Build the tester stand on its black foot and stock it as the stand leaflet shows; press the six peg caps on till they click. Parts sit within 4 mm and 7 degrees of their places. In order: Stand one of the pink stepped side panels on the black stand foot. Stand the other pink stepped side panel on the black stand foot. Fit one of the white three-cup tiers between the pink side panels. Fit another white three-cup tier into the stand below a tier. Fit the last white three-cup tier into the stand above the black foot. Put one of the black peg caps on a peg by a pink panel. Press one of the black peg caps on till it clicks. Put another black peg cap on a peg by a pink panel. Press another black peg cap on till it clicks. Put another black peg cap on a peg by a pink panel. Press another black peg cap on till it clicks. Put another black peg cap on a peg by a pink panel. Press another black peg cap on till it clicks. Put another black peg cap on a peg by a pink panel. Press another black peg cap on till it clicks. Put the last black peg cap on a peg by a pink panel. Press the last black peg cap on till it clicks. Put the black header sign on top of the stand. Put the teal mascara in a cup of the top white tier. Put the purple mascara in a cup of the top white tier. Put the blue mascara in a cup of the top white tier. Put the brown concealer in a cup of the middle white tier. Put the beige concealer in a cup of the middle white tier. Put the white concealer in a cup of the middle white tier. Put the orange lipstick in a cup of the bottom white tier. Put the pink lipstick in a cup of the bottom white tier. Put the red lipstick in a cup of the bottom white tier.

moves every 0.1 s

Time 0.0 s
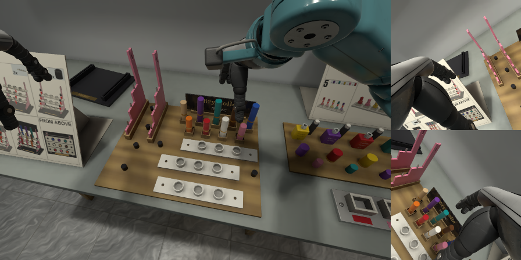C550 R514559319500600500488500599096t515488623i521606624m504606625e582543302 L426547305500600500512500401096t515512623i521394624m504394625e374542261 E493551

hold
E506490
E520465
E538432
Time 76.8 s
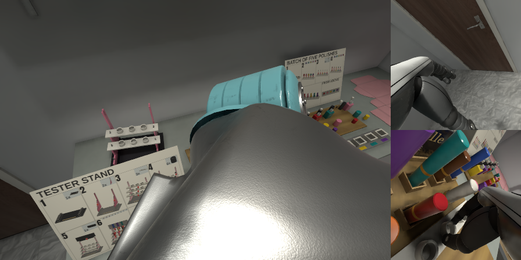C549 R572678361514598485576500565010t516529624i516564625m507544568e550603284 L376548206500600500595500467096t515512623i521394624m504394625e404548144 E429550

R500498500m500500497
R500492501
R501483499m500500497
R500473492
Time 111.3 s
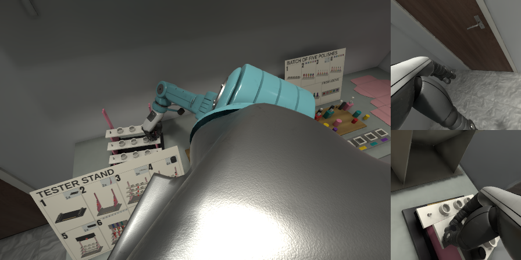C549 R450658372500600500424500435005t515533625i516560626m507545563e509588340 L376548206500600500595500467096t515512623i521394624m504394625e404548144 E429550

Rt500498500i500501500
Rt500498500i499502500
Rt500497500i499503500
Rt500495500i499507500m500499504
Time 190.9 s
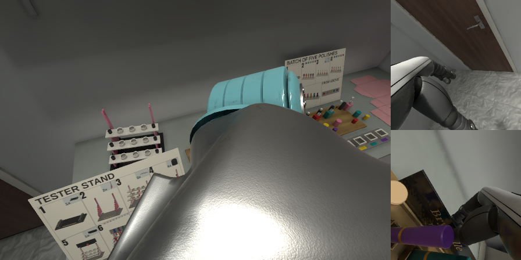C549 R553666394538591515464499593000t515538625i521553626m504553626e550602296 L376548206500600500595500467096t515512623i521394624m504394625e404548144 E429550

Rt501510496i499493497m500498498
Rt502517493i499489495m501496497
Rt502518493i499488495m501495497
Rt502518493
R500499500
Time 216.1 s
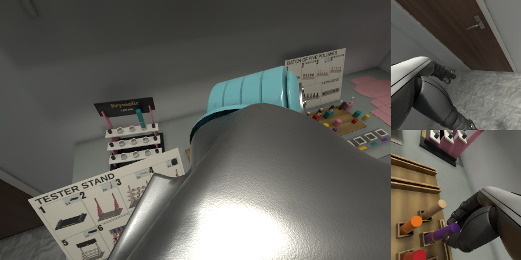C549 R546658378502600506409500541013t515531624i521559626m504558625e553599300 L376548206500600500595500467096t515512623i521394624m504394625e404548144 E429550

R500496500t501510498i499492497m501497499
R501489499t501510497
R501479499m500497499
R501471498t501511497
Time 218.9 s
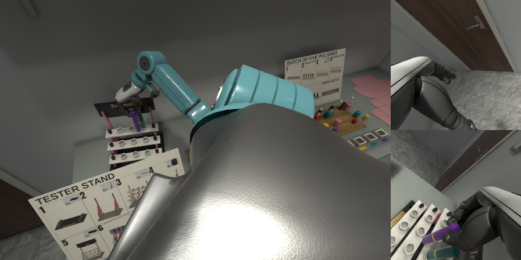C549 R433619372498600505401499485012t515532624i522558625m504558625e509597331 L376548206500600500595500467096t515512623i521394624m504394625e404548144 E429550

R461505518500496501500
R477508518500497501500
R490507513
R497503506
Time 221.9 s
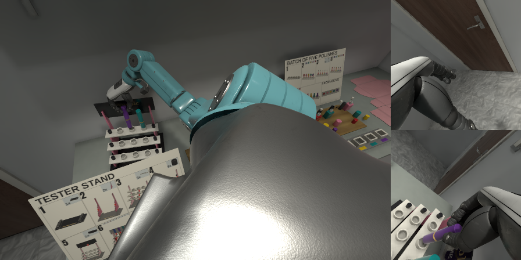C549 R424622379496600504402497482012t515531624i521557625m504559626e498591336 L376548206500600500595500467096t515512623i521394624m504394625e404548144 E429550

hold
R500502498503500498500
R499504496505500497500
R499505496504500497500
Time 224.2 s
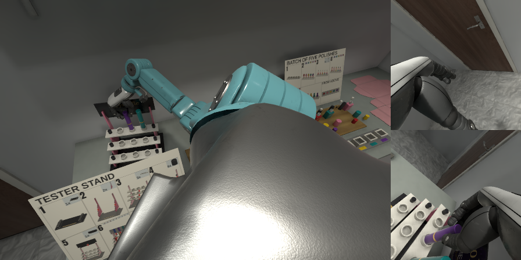C549 R424629378499600509402501482018t515528625i521560625m504562626e499592334 L376548206500600500595500467096t515512623i521394624m504394625e404548144 E429550

Rt500496499
Rt500498500
Ri500503500
R501496500
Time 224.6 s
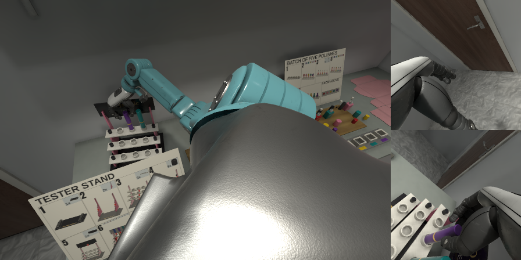C549 R424628378499600509402501482030t515524624i521568625m504569626e499592334 L376548206500600500595500467096t515512623i521394624m504394625e404548144 E429550

R501488500t500501500
R503479501
R505471502500501500500e501496504
R514472503500503500500
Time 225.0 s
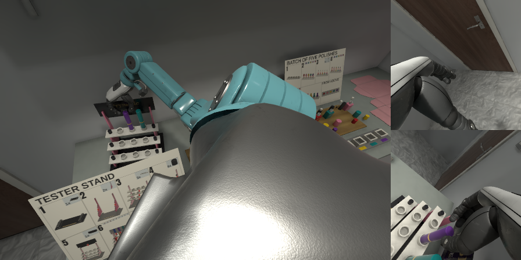C549 R426619378499600510401501483029t515525624i521569625m504569626e500591336 L376548206500600500595500467096t515512623i521394624m504394625e404548144 E429550

R525480502500506500500
R536491502499508500500
R543499503499510500500
R548505504500511500500
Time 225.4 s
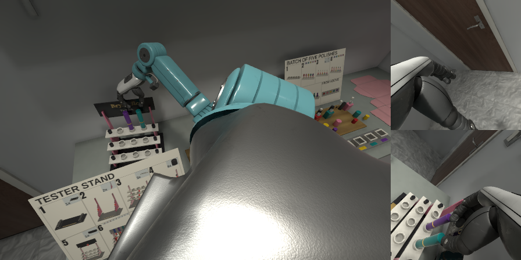C549 R442616379500600509400500496029t515525624i521569625m504569626e514595332 L376548206500600500594500467096t515512623i521394624m504394625e404548144 E429550

R552507504500513500500e536514481
R554509504499514500500e534513478
R555511505499514500500e532511478
R555512507499513500500e530509478
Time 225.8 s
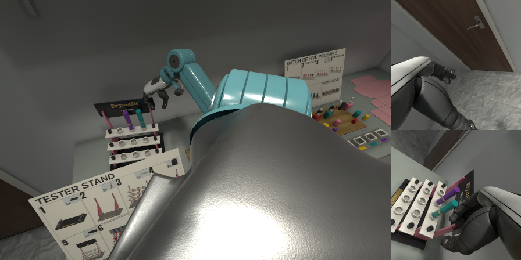C549 R462619381501600508401499513029t515525624i521569625m504569626e525599325 L376548206500600500595500467096t515512623i521394624m504394625e404548144 E429550

R555512507500514500500
R554511507500514499500
R554511505499514499500
R554510504499514500500
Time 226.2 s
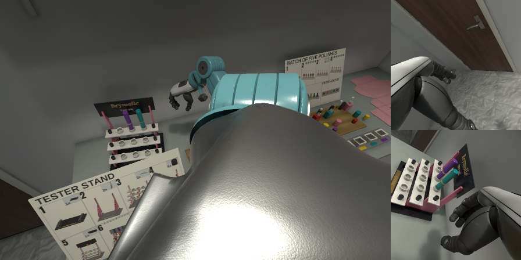C549 R485623384502600507406499533029t515525624i521569625m504569626e536602316 L376548206500600500595500467096t515512623i521394624m504394625e404548144 E429550

R554508505500514500500
R554507506500514500500
R554508506499515499500e513500483
R553509504499515499500e511500484
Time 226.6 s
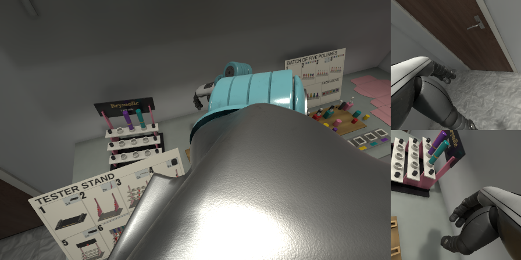C549 R508627386503600506415499552029t515525624i521569625m504569626e544602308 L376548206500600500594500467096t515512623i521394624m504394625e404548144 E429550

R553510503500514500500e511499484
R554511504500514500500e512498487
R554511506500514500500e511497492
R554511506500514499500
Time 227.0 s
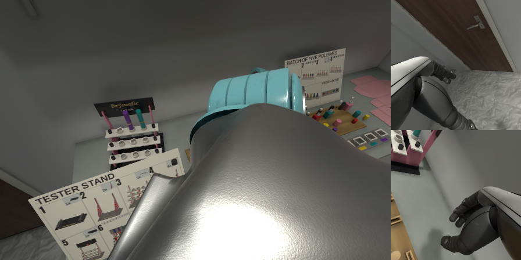C549 R534632388503600505429499570029t515525624i521569625m504569626e550601302 L376548206500600500595500467096t515512623i521394624m504394625e404548144 E429550

R554511505500514499500
R554512504499514500500
R555511503499514500500
R555512503500514500500
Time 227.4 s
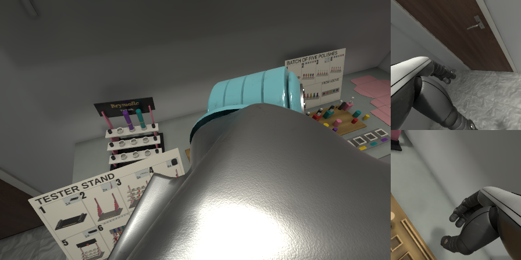C549 R554636389504600503443500582029t515525624i521569625m504569626e553598301 L376548206500600500595500467096t515512623i521394624m504394625e404548144 E429550

R554513504500513499500
R551516505500513499500
R548518506500512499500
R539518506500510500500
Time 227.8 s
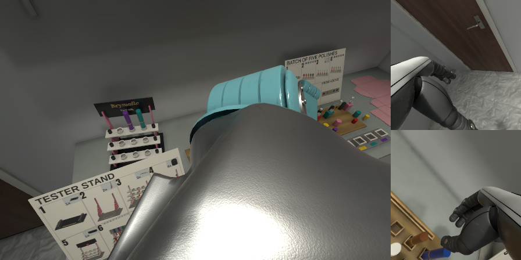C549 R576643391504600502459500591029t515525624i521569625m504569626e558594304 L376548206500600500594500467096t515512623i521394624m504394625e404548144 E429550

R525517505500506500500
R512514503500503499500
R504507501
hold
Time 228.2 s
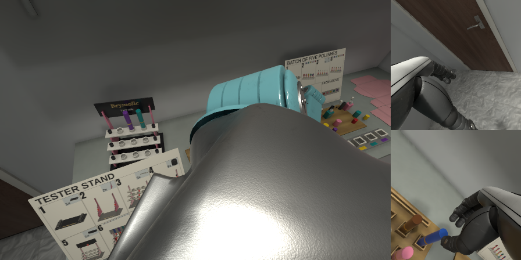C549 R583648392504600502465500594029t515525624i521569625m504569626e558592308 L376548206500600500595500467096t515512623i521394624m504394625e404548144 E429550

hold
R500505500
R500511500
R500516500501500500500
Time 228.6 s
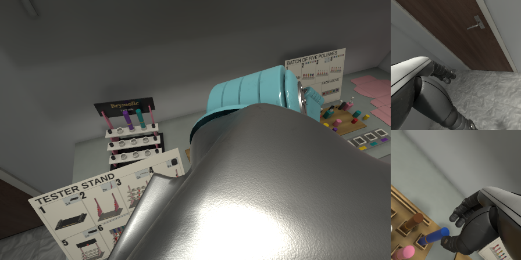C549 R583650392505600501465500594029t515525624i521569625m504569626e558593308 L376548206500600500595500467096t515512623i521394624m504394625e404548144 E429550

R500519500
R500517500
R500512501
R500507501
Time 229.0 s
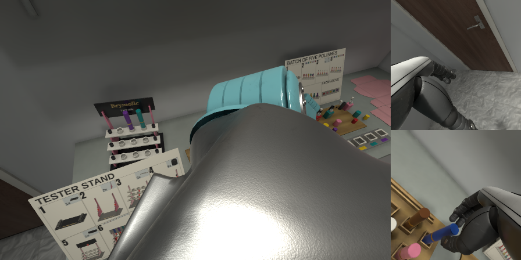C549 R583657392505600502465499594029t515525624i521569625m504569626e557593310 L376548206500600500595500467096t515512623i521394624m504394625e404548144 E429550

hold
hold
hold
Rt500505500i500496500m500494499
hold
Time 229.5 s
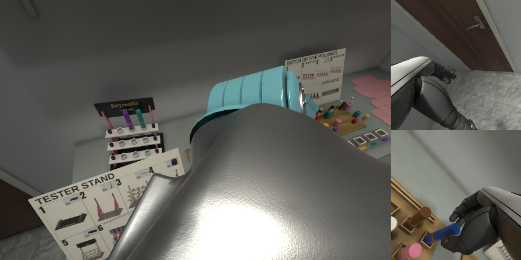C549 R583658392505600502465499593027t515526624i521568625m504568626e556593311 L376548206500600500595500467096t515512623i521394624m504394625e404548144 E429550

Rt500505500i500496500m500494499
Rt500504500i500496500m500495500
Rt500504500i500496500m500495500
Rt500504500i500496500m500496500
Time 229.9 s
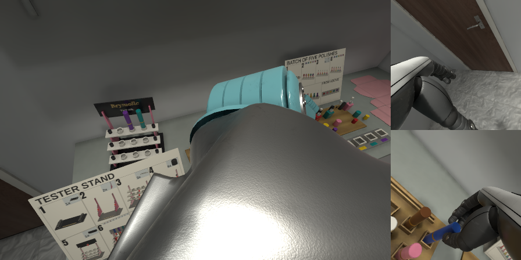C549 R583658392505600502465499594016t515531625i521563625m504561625e556593311 L376548206500600500595500467096t515512623i521394624m504394625e404548144 E429550

Rt500499500i500496500m501500500
Rt500503499i500499500m501499500
Rt500510497i500496499m500497499
Rt501516495i500494497m500495498
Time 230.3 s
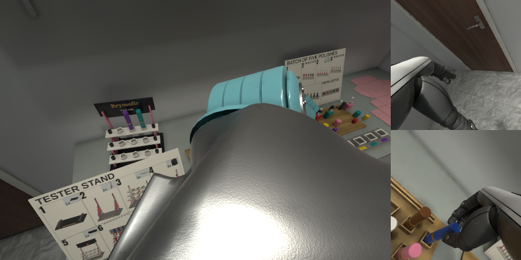C549 R583658392505600502465499594014t515532624i521561625m504560626e556593311 L376548206500600500595500467096t515512623i521394624m504394625e404548144 E429550

Rt501512497i500494498m500496498
Rm500495498
Ri499493498
hold
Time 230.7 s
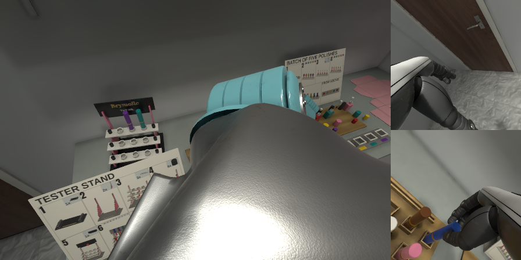C549 R583658392505600502465499594012t516533624i521561625m504560625e556593311 L376548206500600500595500467096t515512623i521394624m504394625e404548144 E429550

hold
R500491500e498502497
R501482500
R501473498
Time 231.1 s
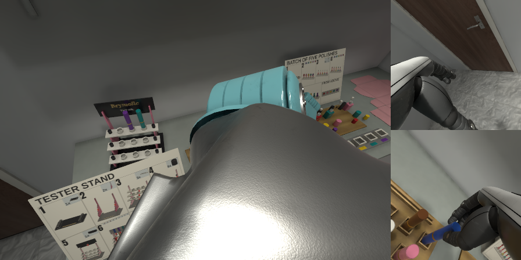C549 R583654392505600503465499594012t516533624i521561625m503560625e556593310 L376548206500600500595500467096t515512623i521394624m504394625e404548144 E429550

R501468494
R502464487
R501465479t501512496m501495498
R488468477500497500500t501514496i500491497
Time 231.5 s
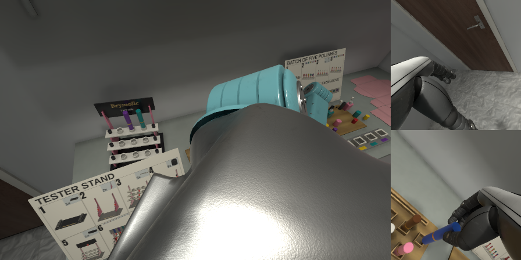C549 R583638386505600503464499593012t516533624i521561625m504560625e560594299 L376548206500600500595500467096t515512623i521394624m504394625e404548144 E429550

R472473479500493500500t501515495i500490497m501494498
R459481484500490500500
R451488490500489501500e489511488
R445492494499488501500m500494497e486511494
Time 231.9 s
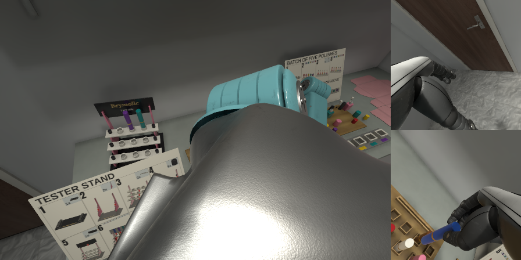C549 R569631380505600504454499589012t516533624i522561625m504560626e558597293 L376548206500600500595500467096t515512623i521394624m504394625e404548144 E429550

R442493496499487501500e486509498
R443494495500487501500e488508499
R445495494500486501500e489508500
R446497495500486501500e488507502
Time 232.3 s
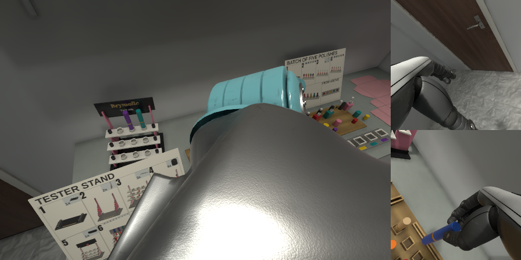C549 R545628378505600504438499578011t516533624i522561625m504559625e552601292 L376548206500600500595500467096t515512623i521394624m504394625e404548144 E429550

R446499496500486501500
R445498496500487501500
R445496496499487501500
R444494495499486501500
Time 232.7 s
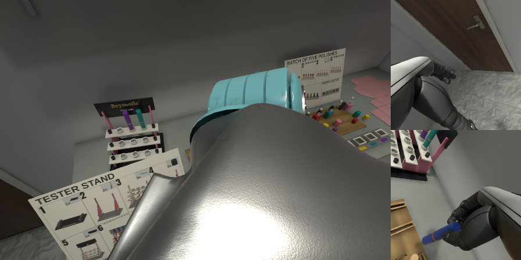C549 R522627376503600505424499565011t516533624i522561625m504559625e547603295 L376548206500600500595500467096t515512623i521394624m504394625e404548144 E429550

R444493494500486501500e484505514
R444494495500487501500
R444495497500487501500
R444496496500486500500
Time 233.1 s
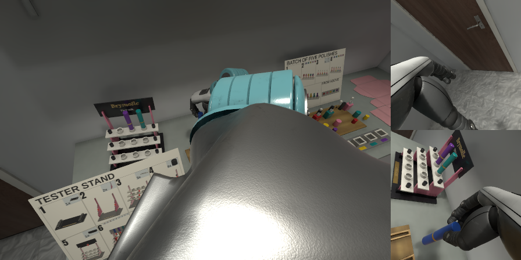C549 R498625374502600505412499548011t516533624i522561625m504559625e540605302 L376548206500600500595500467096t515512623i521394624m504394625e404548144 E429550

R444497495500486500500
R445497496500486501500e476501521
R445496496500486501500e473500522
R445495495500487501500e472499523
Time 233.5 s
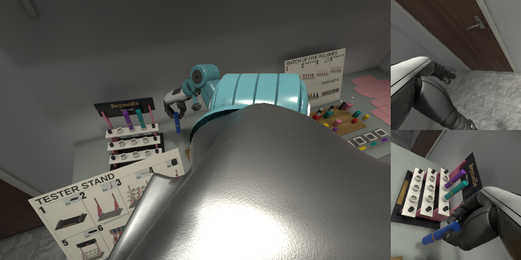C549 R474624373501600505404499529011t516533624i522561625m504559625e531605311 L376548206500600500595500467096t515512623i521394624m504394625e404548144 E429550

R445494494500487501500e471497523
R445493495500487501500e469495523
R444494496500487501500e466492522
R444495497500487501500e463490521
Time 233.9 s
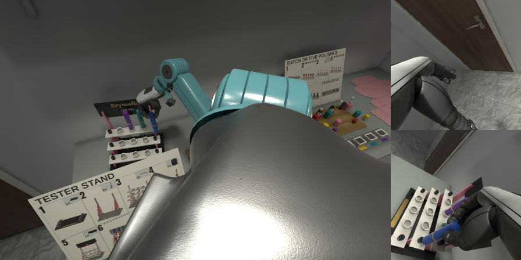C549 R447621370499600505400499508011t516533624i522561625m504559625e514602323 L376548206500600500595500467096t515512623i521394624m504394625e404548144 E429550

R443495497500487501500
R443496499500487501500
R443497502500488501500
R446500508500489501500
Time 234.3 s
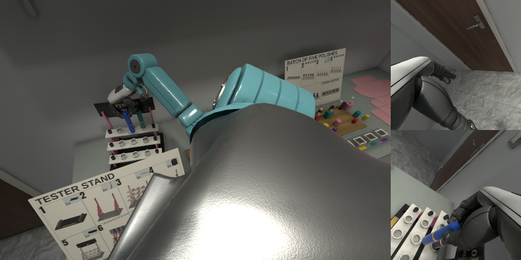C549 R426620370498600504400499492011t516534624i522561625m504559625e500596329 L376548206500600500595500467096t515512623i521394624m504394625e404548144 E429550

R452503513500491501500
R467505516501494501500
R482506515501497501500
R493505510
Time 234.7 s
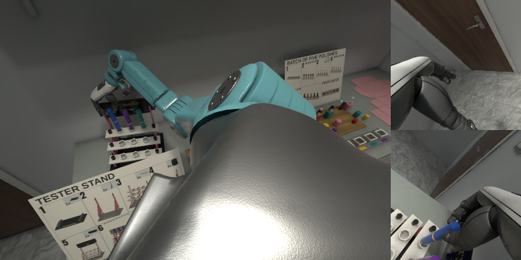C549 R412621376498600504402499482011t516534624i522561625m504559625e487587334 L376548206500600500595500467096t515512623i521394624m504394625e404548144 E429550

hold
hold
hold
hold
R501502498499500501500
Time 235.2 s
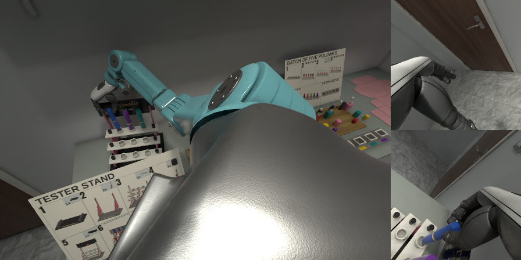C549 R411622377497600505402498482011t516534624i522561625m504559625e486587335 L376548206500600500595500467096t515512623i521394624m504394625e404548144 E429550

R502504497498500501500
R502504498
R502504499
R501505500
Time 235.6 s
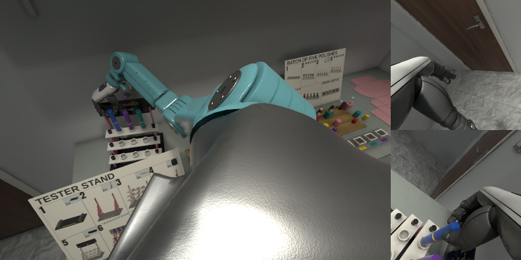C549 R412624376497600503402497482011t516534624i522561625m504559625e487588334 L376548206500600500595500467096t515512623i521394624m504394625e404548144 E429550

R500506500
R500507500t502514495i498490496
R501508500
R500507501
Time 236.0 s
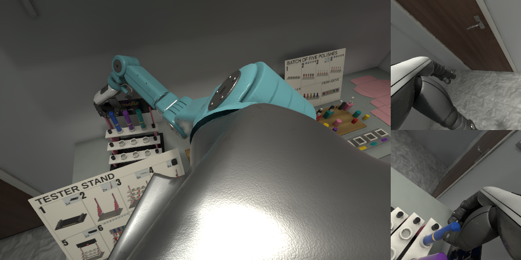C549 R412626376497600503402497482011t516533624i521561625m504559625e488588334 L376548206500600500595500467096t515512623i521394624m504394625e404548144 E429550

R500505501
hold
Rt501510498i500493498m501496499
hold
hold
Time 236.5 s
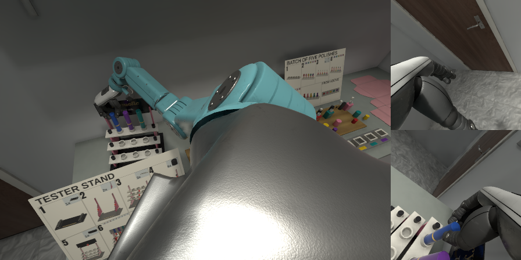C549 R412628377497600503402497482012t517533625i521561625m504559625e487588334 L376548206500600500595500467096t515512623i521394624m504394625e404548144 E429550

Rt500505498i500496499m500498499
Rt500500499i499500500m499500500
Rt500499500i499501500m500501500
Rt500499500i500502500m500502500
Rt500498500i500502500m500503500
Rt500498500i500503500
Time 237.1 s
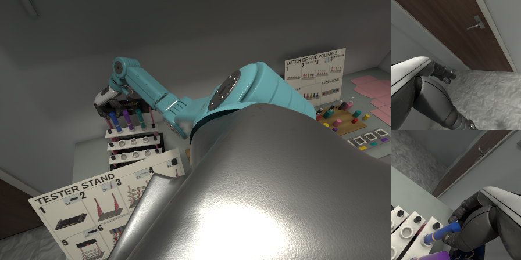C549 R412628377497600503402497482017t516530624i521564625m504562625e487588334 L376548206500600500595500467096t515512623i521394624m504394625e404548144 E429550

Rt499494500i500506500m500507500
Ri500504500
hold
Rm500502500
Ri501501500
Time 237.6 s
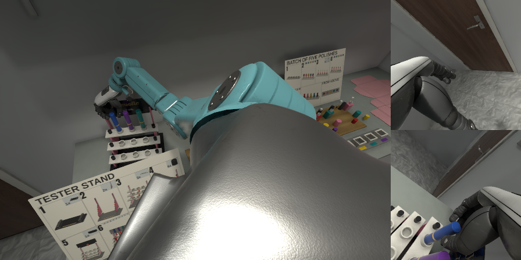C549 R412628377497600503402497482028t516525624i521568625m504568625e487588334 L376548206500600500595500467096t515512623i521394624m504394625e404548144 E429550

hold
R500496500
R500489500
R502480501
R505472501
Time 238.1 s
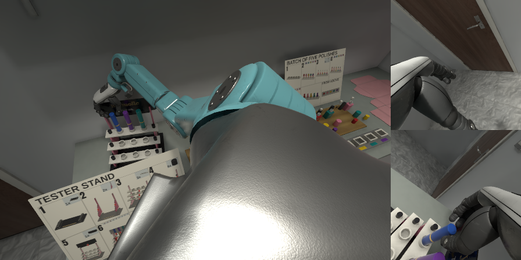C549 R412623377496600503402497482029t516525624i521569625m504568625e488588334 L376548206500600500595500467096t515512623i521394624m504394625e404548144 E429550

R514472501500502500500e507501502
R526481501500505499500
R537491502499508499500
R544498505499509500500
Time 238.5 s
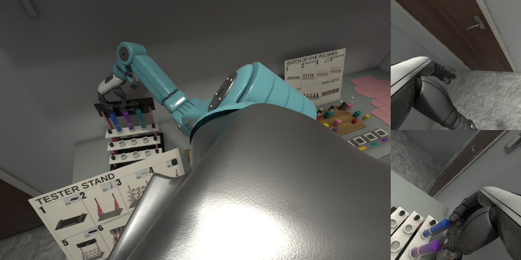C549 R422615377497600503401498489029t515525624i521569625m504569625e495590335 L376548206500600500595500467096t515512623i521394624m504394625e404548144 E429550

R549503506500509500500
R553507506500510499500
R554510504500511499500e538516485
R554513502499511499500e535516480
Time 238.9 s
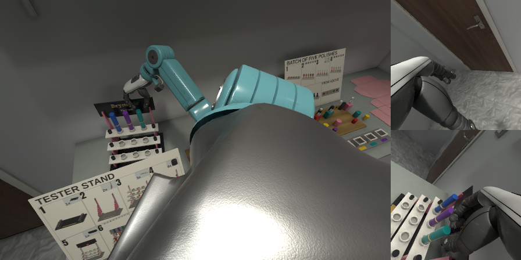C549 R444617379498600504400497504029t515525624i521569625m504569625e511597330 L376548206500600500594500467096t515512623i521394624m504394625e404548144 E429550

R554514501499511499500
R553513503500511499500
R553513505500511499500
R553513505500511499500
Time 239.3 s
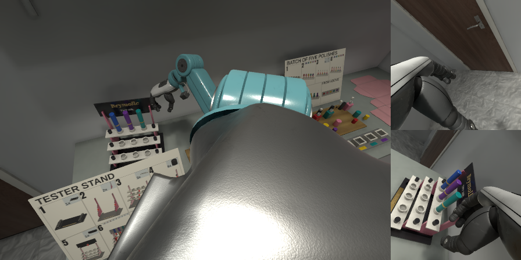C549 R467623381499600504402498520029t515525624i521569625m504569625e525602321 L376548206500600500595500467096t515512623i521394624m504394625e404548144 E429550

R553513503500511499500
R554512502500512499500e523505476
R555513502500512499500e520504477
R555515503500511499500
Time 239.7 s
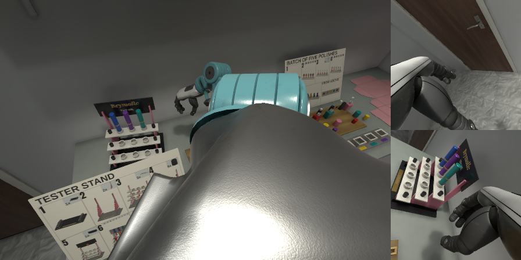C549 R490628382500600504407498537029t515525624i521569625m504569625e536604311 L376548206500600500595500467096t515512623i521394624m504394625e404548144 E429550

R555515504500511499500
R556514505500512499500
R556513504500512499500
R555512503500511499500
